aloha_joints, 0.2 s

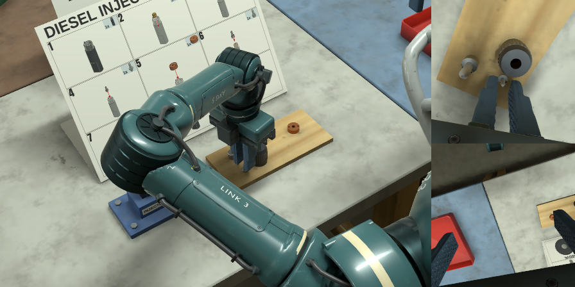R joints 144 31 -91 88 -42 115 -112, 327 -132 367, 0 0 -100, 0 100 0, 110. L joints 121 32 -124 100 -66 70 -15, 461 151 40, 0 0 -100, -95 -32 0, 14. Torso joints 257. Base. Camera -317 545 978, 64 -28 -71, -47 -88 -7
[2.107, 0.556, -2.172, 1.754, -1.154, 1.227, -0.258, 0.13, 2.505, 0.543, -1.594, 1.536, -0.730, 2.010, -1.959, 1.00, 0.257, 0.000, 0.000, 0.000]

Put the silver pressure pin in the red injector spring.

[2.094, 0.555, -2.173, 1.755, -1.166, 1.217, -0.252, 0.13, 2.505, 0.543, -1.594, 1.538, -0.730, 2.009, -1.958, 1.00, 0.258, 0.000, 0.000, 0.000]
